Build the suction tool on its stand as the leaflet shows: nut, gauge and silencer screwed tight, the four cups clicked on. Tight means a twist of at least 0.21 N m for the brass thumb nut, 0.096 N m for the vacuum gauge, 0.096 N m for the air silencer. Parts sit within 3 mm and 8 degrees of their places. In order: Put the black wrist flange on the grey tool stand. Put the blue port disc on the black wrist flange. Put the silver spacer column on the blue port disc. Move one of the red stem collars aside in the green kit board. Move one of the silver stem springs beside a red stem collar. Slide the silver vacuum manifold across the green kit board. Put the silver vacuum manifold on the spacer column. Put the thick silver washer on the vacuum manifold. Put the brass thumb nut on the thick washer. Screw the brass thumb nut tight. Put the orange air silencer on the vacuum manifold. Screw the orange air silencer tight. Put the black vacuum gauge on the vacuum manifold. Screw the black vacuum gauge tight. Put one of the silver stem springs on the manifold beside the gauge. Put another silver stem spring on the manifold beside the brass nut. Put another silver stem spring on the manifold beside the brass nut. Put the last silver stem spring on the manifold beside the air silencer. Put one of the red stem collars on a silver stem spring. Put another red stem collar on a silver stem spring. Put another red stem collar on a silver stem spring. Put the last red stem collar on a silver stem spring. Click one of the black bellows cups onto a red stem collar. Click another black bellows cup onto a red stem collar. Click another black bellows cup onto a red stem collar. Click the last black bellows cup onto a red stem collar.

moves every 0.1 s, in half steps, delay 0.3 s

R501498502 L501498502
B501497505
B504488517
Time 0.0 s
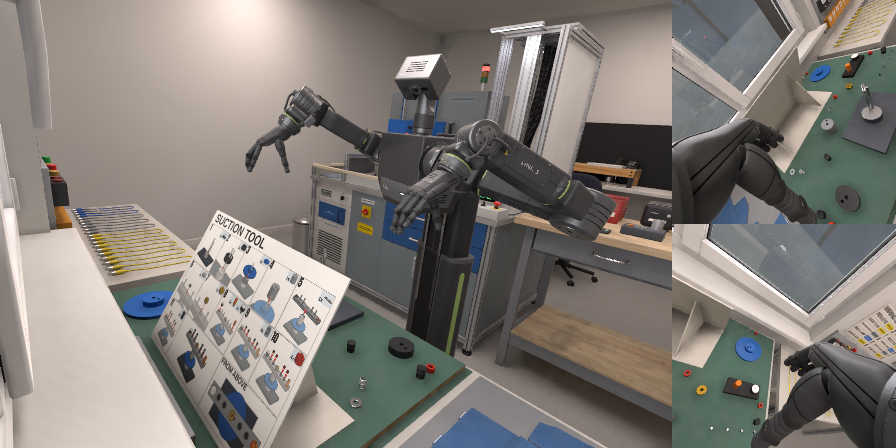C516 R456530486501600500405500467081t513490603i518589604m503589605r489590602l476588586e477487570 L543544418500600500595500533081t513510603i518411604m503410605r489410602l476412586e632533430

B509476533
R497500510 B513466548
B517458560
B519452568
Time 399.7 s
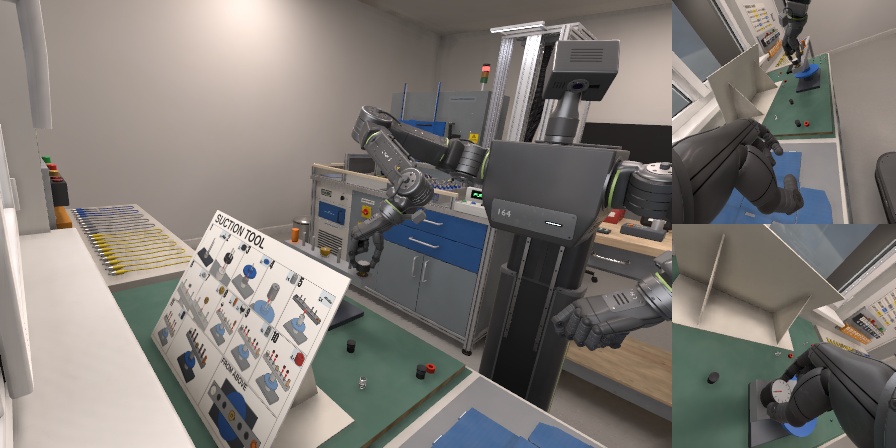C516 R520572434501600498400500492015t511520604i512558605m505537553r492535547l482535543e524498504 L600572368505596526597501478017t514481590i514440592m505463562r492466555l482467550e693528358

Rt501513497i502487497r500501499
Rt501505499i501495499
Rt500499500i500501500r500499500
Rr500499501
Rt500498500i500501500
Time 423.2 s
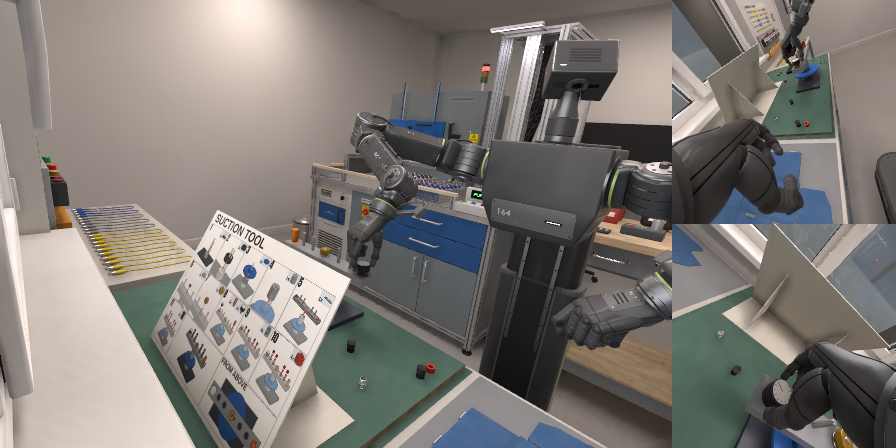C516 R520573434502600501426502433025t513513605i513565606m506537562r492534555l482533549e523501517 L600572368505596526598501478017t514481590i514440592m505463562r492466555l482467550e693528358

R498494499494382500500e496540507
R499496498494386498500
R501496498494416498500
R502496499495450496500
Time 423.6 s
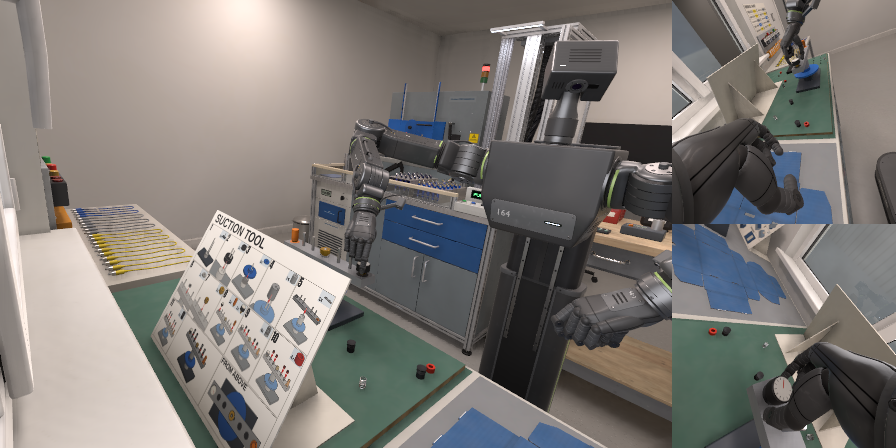C516 R520573434501600503488503401025t513513605i513565606m506537562r492534555l482533550e524505528 L600572368505596526598501478017t514481590i514440592m505463562r492466555l482467550e693528358

hold
hold
hold
hold
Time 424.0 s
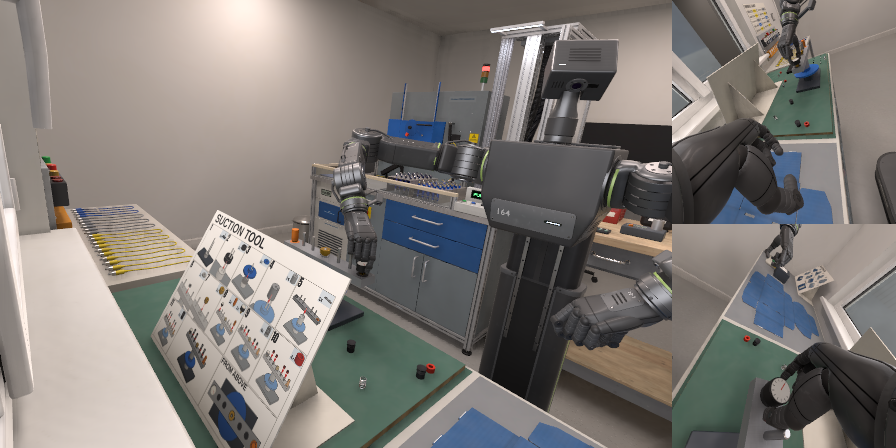C516 R520572434501600501532500405025t513513605i513565606m506537562r492534555l482533550e523511527 L600572368505596526598501478017t514481590i514440592m505463562r492466555l482467550e693528358

Rt500505500i500494500
R499500502
Rt500505500i500494500
Rt500505500
Rt500505500i500499500
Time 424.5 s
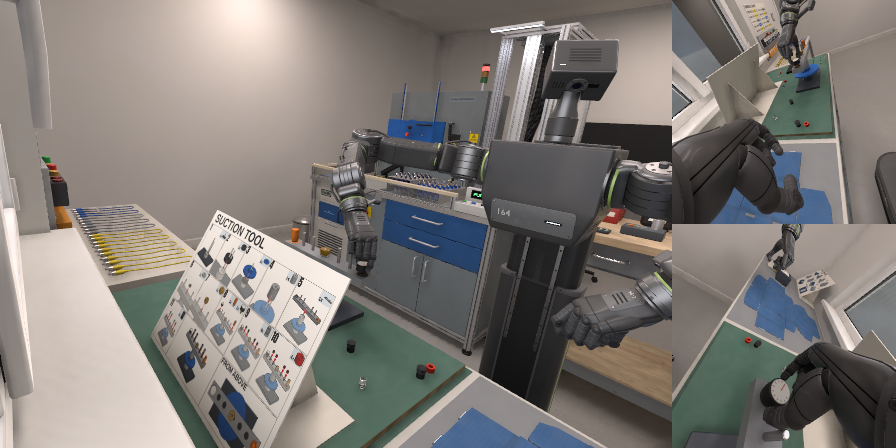C516 R520572434501600500533500406025t513514605i513565606m506537562r492534555l482533550e523512526 L600572368505596526598501478017t514481590i514440592m505463562r492466555l482467550e693528358

Rt500503499i500495499
Rt500508498i501489498m500500499r500500499l500500499
R502500501t501513496i502483495m500500497r500500497l500500498
Rt501514496i502483495l501500498
Rt501515496i503483495m500500497l501500498
R501498502499518502500m500500497r500500498l501501498
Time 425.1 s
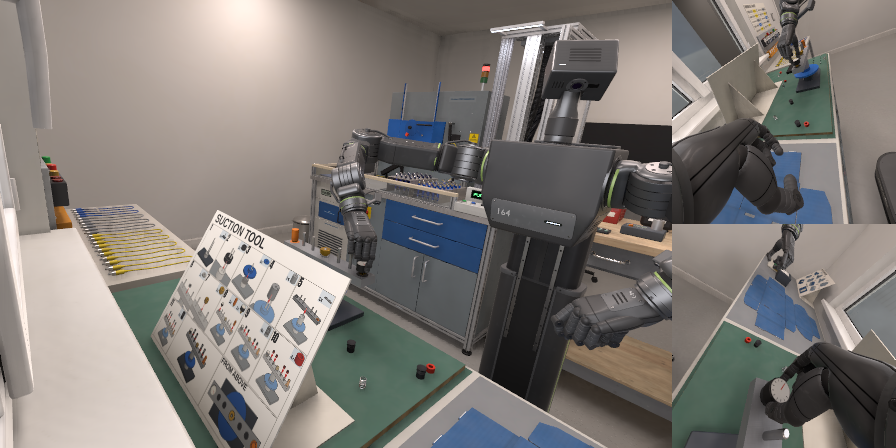C516 R520572434501600500533500406016t513519605i512560606m506537562r492534555l482533549e523512526 L600572368505596526598501478017t514481590i514440592m505463562r492466555l482467550e693528358

R501498502501554502500r500500498l500500498
R501498502502590501500m500500497r500500498l500500498
R503500503500612500500e505486512
R503500503498620499500m500500498r500500498l500500498
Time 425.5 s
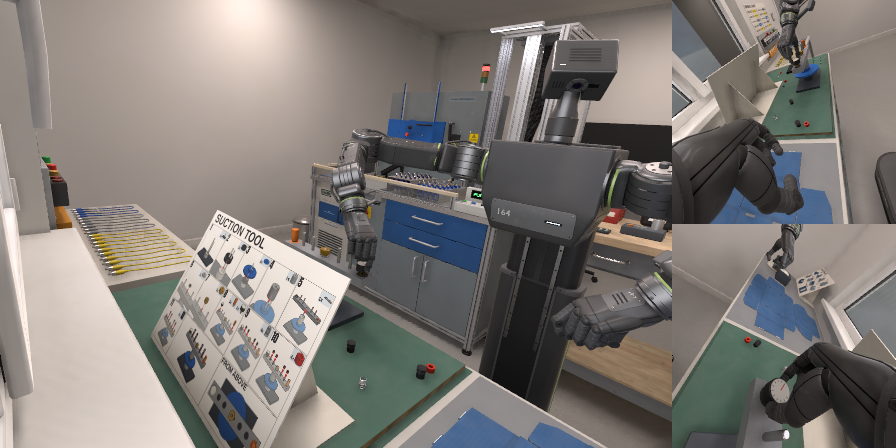C516 R520572434501600500531500405015t513520604i513558605m506537558r492534552l482533547e523512526 L600572368505596526598501478017t514481590i514440592m505463562r492466555l482467550e693528358

R501498502498624501500m500500498
R499498502498628501500
R500498500497630503500t505514497i501483496m500501498r500501498l500501499e486488422
R502498501497632503500e489466395
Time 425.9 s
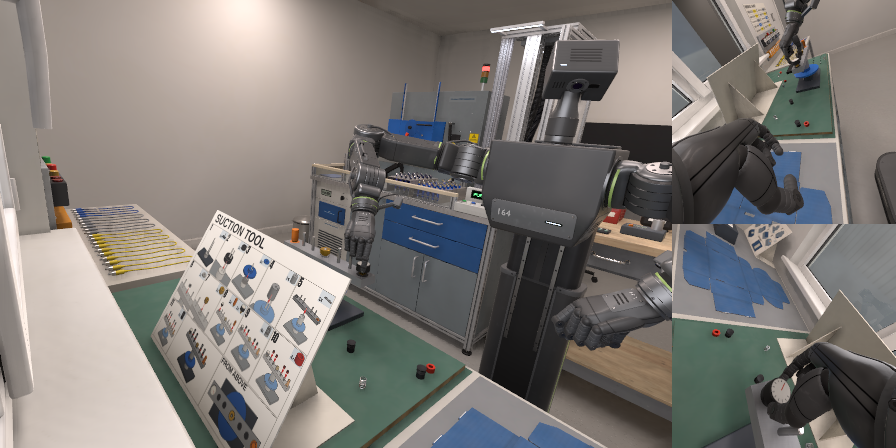C516 R520572434501600502486502401015t511520604i514559605m506537555r492534550l482533545e524509529 L600572368505596526598501478017t514481590i514440592m505463562r492466555l482467550e693528358

R502498501499632504500e501430369
R502498501501618502500e514416367
R501496502501582502500
hold
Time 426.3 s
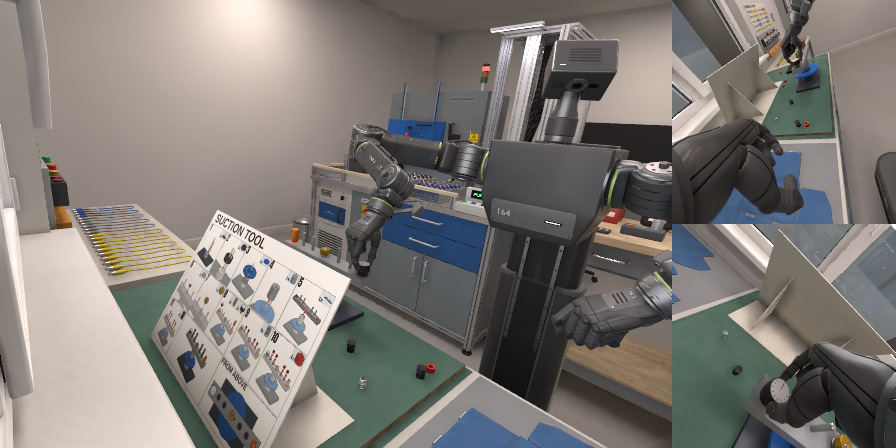C516 R520572434502600500419501442016t513520604i513558606m506538553r492534548l482534543e522508520 L600572368505596526597501478017t514481590i514440592m505463562r492466555l482467550e693528358

R501498502501516502500t503516496r500501499l500501500
hold
hold
Rt503515497i501486496
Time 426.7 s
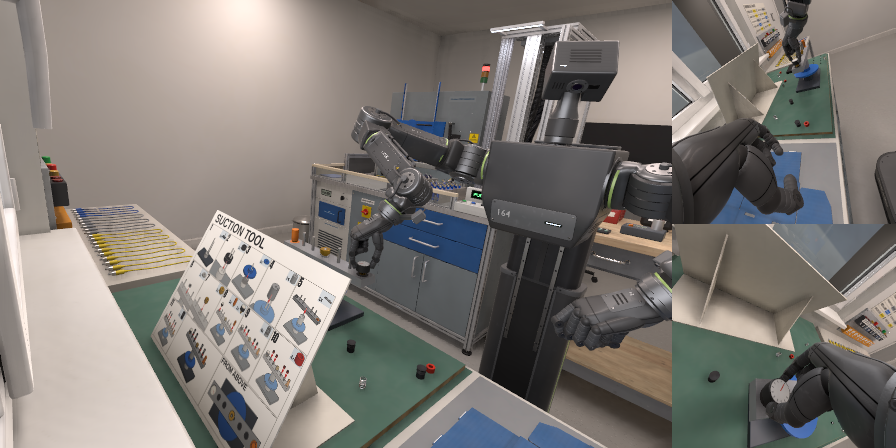C516 R520572434501600499400501491016t512519604i513558606m506538553r492535547l482534543e524498504 L600572368505596526597501478017t514481590i514440592m505463562r492466555l482467550e693528358

Rt501507499i500494499
Rt500499500i501500500
Rt500499500i501501500
Rt500498500i501501500
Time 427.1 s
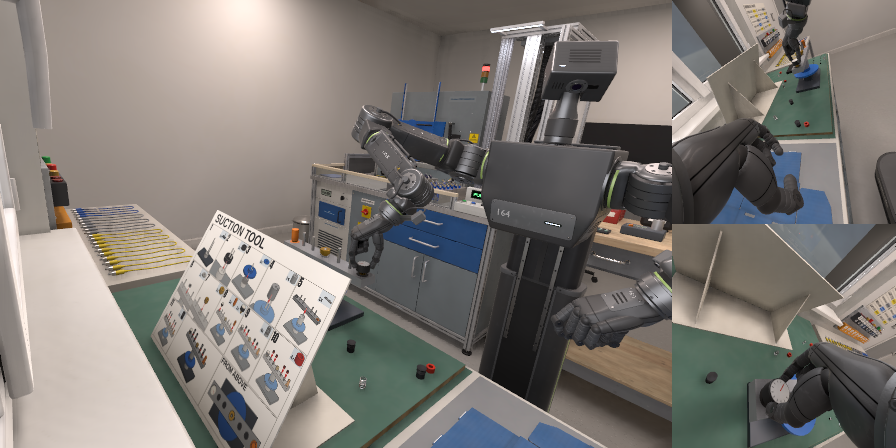C516 R520572434500600499400500492016t513519604i513558606m506538553r492536547l482535543e524497503 L600572368505596526598501478017t514481590i514440592m505463562r492466555l482467550e693528358

Rt500498500i500502500
Rt500496500i500504500
Rt501496500i500506500m500499504r500498502l500500502
Ri500504500m500500505r500499505l500498504
Rt500499500m500500505r500499504l501497504
R499498502m500500505l501498504
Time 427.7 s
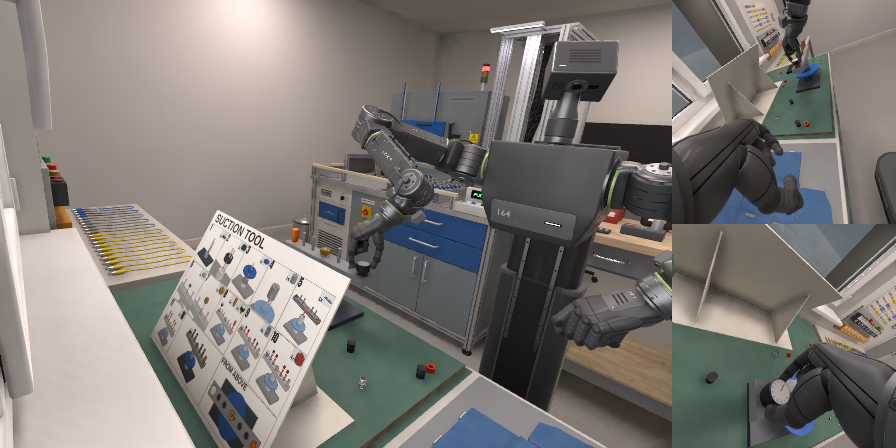C516 R520572434500600499400500492021t512516605i513562606m506538553r492536547l482535543e524497503 L600572368505596526598501478017t514481590i514440592m505463562r492466555l482467550e693528358

Rm499500504r500500504l500500502
Rm499499504l500500502
R499500502500472500500r500500504e502486517
R499500502500432500500
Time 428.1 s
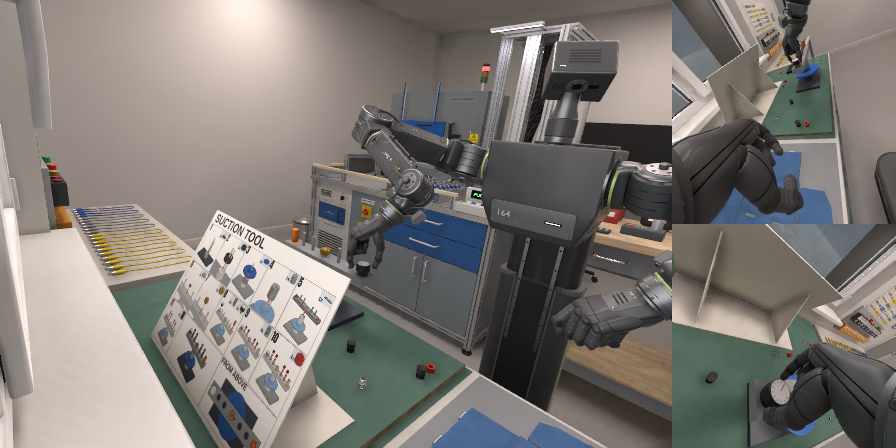C516 R520572434500600499400500492025t513513605i513565606m506537558r492534551l482533547e524497503 L600572368505596526597501478017t514481590i514440592m505463562r492466555l482467550e693528358

R501498502500396500500l500500501e494518596
R503498505500378500500e492558618
R501498504498372499500
R499500504498370499500e504554599
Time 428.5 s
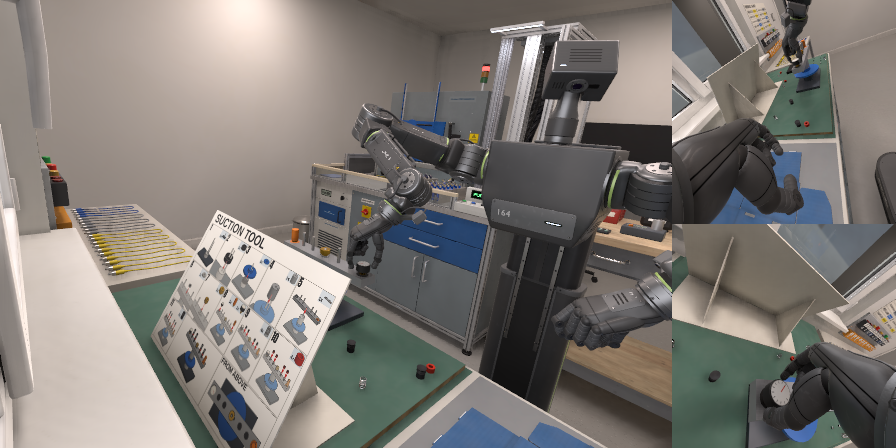C516 R519572434500600500402500480025t512513605i513565606m505536562r492534555l482533549e524496505 L600572368505596526598501478017t514481590i514440592m505463562r492466555l482467550e693528358

R499498502498372499500
R500496500496376499500
R498496499494380498500e500528521
R498496499494380498500
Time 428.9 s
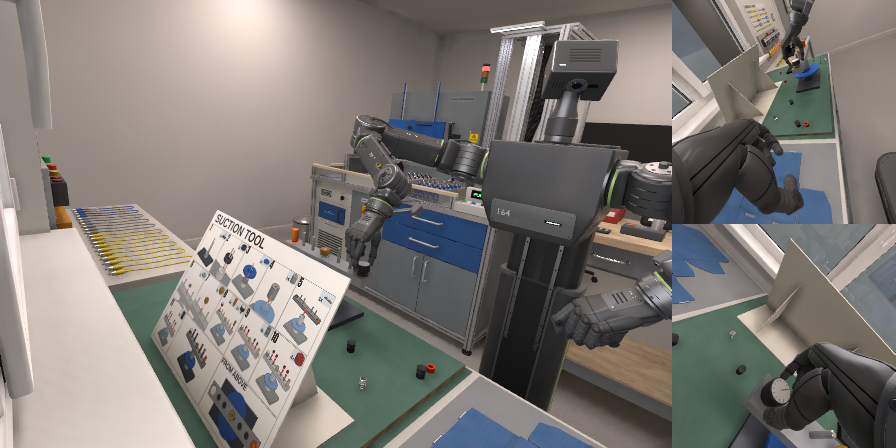C516 R520572434501600501431502427025t512513605i513565606m505536562r492534556l482533550e524503523 L600572368505596526598501478017t514481590i514440592m505463562r492466555l482467550e693528358

R498496499494396498500
R502494501494430498500
hold
R504496501
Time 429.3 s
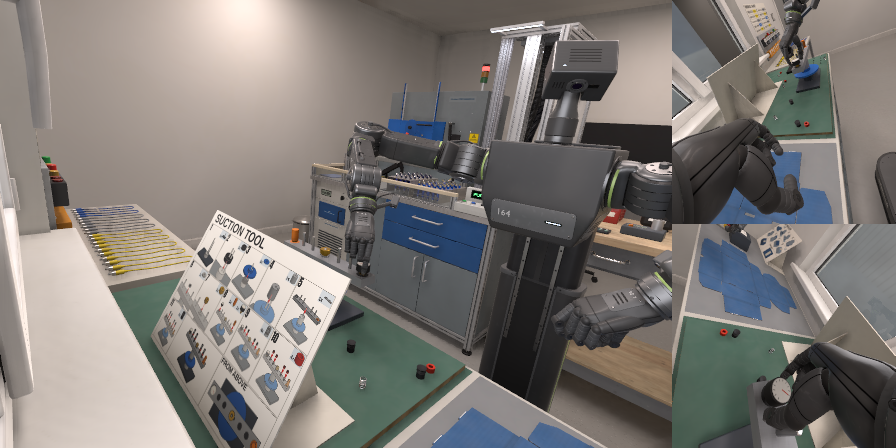C516 R520573434501600503502503400025t512513605i513565606m505536562r492534556l482533550e524508528 L600572368505596526598501478017t514481590i514440592m505463562r492466555l482467550e693528358

hold
hold
R500500500t500503500i499497500
R500502500t500505500i499494500
